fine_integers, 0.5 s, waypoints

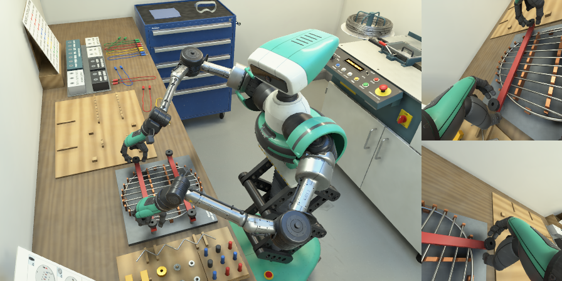R 597 -147 64, 0 0 -100, 92 -40 0, 39, tips 14 20 124, 23 74 126, 7 74 126, -10 41 61, -22 40 55. L 607 171 67, 0 0 -100, -79 61 0, 40, tips 15 -19 125, 24 -74 125, 6 -74 126, -10 -40 63, -21 -39 56. Base. Camera 688 890 965, -28 -73 -63, -94 35 1
59681,-14677,6415,26288,17178,16,3912,1422,2012,12400,2346,7407,12553,664,7442,12553,-987,4069,6071,-2180,4005,5467,60670,17114,6666,13787,-28215,-13,3969,1538,-1942,12459,2371,-7426,12541,570,-7395,12584,-990,-4005,6309,-2135,-3933,5603,0,0,0

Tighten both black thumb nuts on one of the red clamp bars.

59833,-14713,6453,15247,27422,161,3948,1434,1974,12402,2345,7419,12550,662,7406,12575,-979,4021,6506,-2123,3859,5893,60725,17035,6767,25328,-18523,75,3948,1513,-1967,12461,2393,-7409,12530,569,-7410,12581,-992,-4033,6589,-2161,-3936,5900,5,24,2
